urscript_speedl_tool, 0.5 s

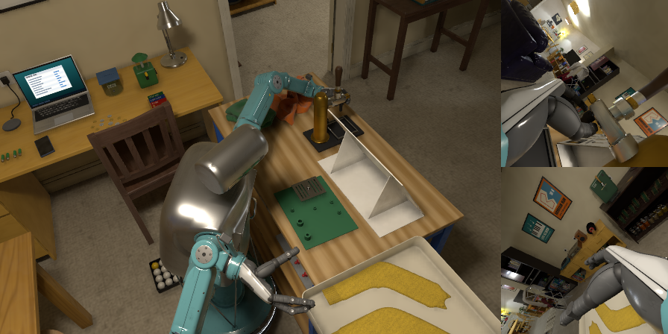R 21 814 407, 98 0 20, 19 29 -94, 96, tips 15 -12 123, 21 106 124, 4 106 125. L 261 1060 1298, 11 -16 -98, -99 0 -11, 17, tips 15 -24 124, 15 -69 125, 6 -43 73. Base. Camera 1223, -8 73 68, 99 11 0

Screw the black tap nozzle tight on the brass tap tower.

speedl(in_tool([0.000, 0.000, 0.000, 0.00, 0.00, 0.00]), a=5) # right
rq_move(0) # right
set_thumb([0.000, 0.000, 0.000]) # right
set_index([0.000, 0.000, 0.000]) # right
set_middle([0.000, 0.000, 0.000]) # right
speedl(in_tool([0.001, -0.001, -0.002, -0.32, 0.00, -0.06]), a=5) # left
rq_move(209) # left
set_thumb([0.000, 0.000, 0.000]) # left
set_index([0.000, 0.000, 0.000]) # left
set_middle([0.000, 0.000, 0.000]) # left
set_base([0.000, 0.000, 0.000])
